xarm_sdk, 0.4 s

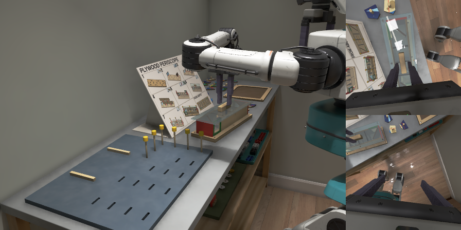R 336 -163 295, 0 0 -100, 0 -100 0, 128. L 483 158 113, 0 0 -100, -91 -40 0, 32. Base. Camera -465 907 483, 83 -45 -34, -48 -88 -2
right.set_servo_cartesian([335.6, -162.9, 295.4, -179.9, -0.1, 0.1])
right.set_gripper_position(850)
left.set_servo_cartesian([483.4, 157.9, 113.2, 180.0, 0.1, -66.1])
left.set_gripper_position(209)
base.move(0.0, 0.0, 0.0)

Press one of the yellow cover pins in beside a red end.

right.set_servo_cartesian([335.9, -162.7, 295.3, -179.9, 0.0, 0.0])
left.set_servo_cartesian([432.8, 225.5, 123.9, 180.1, 0.0, -66.1])
left.set_gripper_position(229)
base.move(0.1, 0.1, 0.0)
